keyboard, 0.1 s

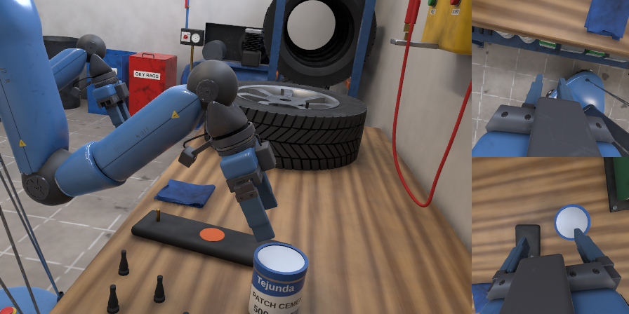R 77 313 583, 45 89 -6, -13 0 -99, 93. L -280 347 1100, 41 91 -5, -14 0 -99, 32. Camera 454, 3 35 94, 100 -9 0

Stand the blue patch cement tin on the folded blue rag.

R> d9 f1 s20
